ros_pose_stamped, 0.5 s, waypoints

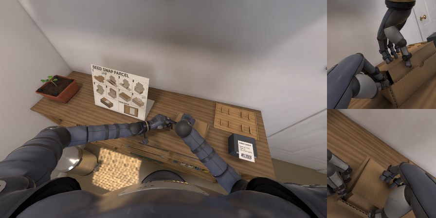R 432 -116 910, 4 -1 -100, 90 -43 4, 69, tips 15 6 124, 21 88 125, 5 91 125, -12 82 122, -27 85 109. L 437 -35 893, 9 -66 -75, -52 61 -60, 0, tips 12 -49 122, 21 -49 125, 4 -54 127, -13 -47 121, -28 -49 109. Base. Head 0 56. Camera 118 2 1549, 56 0 -83, 0 -100 0
right_pose: {position: {x: 0.4316, y: -0.1159, z: 0.9104}, orientation: {x: 0.845, y: 0.534, z: 0.015, w: 0.017}}
right_gripper: {position: 0.0685}
right_thumb: {thumb_x: 0.0152, thumb_y: 0.0061, thumb_z: 0.1241}
right_index: {index_x: 0.0210, index_y: 0.0880, index_z: 0.1251}
right_middle: {middle_x: 0.0047, middle_y: 0.0912, middle_z: 0.1246}
right_ring: {ring_x: -0.0125, ring_y: 0.0822, ring_z: 0.1216}
right_little: {little_x: -0.0274, little_y: 0.0846, little_z: 0.1089}
left_pose: {position: {x: 0.4375, y: -0.0350, z: 0.8926}, orientation: {x: 0.269, y: -0.895, z: 0.351, w: 0.053}}
left_gripper: {position: 0.0000}
left_thumb: {thumb_x: 0.0117, thumb_y: -0.0491, thumb_z: 0.1218}
left_index: {index_x: 0.0212, index_y: -0.0488, index_z: 0.1252}
left_middle: {middle_x: 0.0040, middle_y: -0.0542, middle_z: 0.1265}
left_ring: {ring_x: -0.0127, ring_y: -0.0469, ring_z: 0.1214}
left_little: {little_x: -0.0278, little_y: -0.0493, little_z: 0.1092}
base: {forward: 0.0000, left: 0.0000, turn_left: 0.000}
head: {pan: 0.001, tilt: 0.976}

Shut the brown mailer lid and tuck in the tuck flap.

right_pose: {position: {x: 0.4272, y: -0.1164, z: 0.9082}, orientation: {x: 0.845, y: 0.535, z: 0.012, w: 0.011}}
right_gripper: {position: 0.0693}
right_thumb: {thumb_x: 0.0152, thumb_y: 0.0056, thumb_z: 0.1246}
right_index: {index_x: 0.0210, index_y: 0.0888, index_z: 0.1256}
right_middle: {middle_x: 0.0036, middle_y: 0.0881, middle_z: 0.1256}
right_ring: {ring_x: -0.0125, ring_y: 0.0892, ring_z: 0.1216}
right_little: {little_x: -0.0274, little_y: 0.0916, little_z: 0.1089}
left_pose: {position: {x: 0.4381, y: -0.0352, z: 0.8784}, orientation: {x: 0.272, y: -0.899, z: 0.338, w: 0.053}}
left_thumb: {thumb_x: 0.0155, thumb_y: -0.0485, thumb_z: 0.1224}
left_index: {index_x: 0.0201, index_y: -0.0428, index_z: 0.1234}
left_middle: {middle_x: 0.0041, middle_y: -0.0495, middle_z: 0.1240}
left_ring: {ring_x: -0.0127, ring_y: -0.0468, ring_z: 0.1214}
left_little: {little_x: -0.0277, little_y: -0.0493, little_z: 0.1092}
base: {forward: 0.0000, left: -0.0001, turn_left: 0.000}
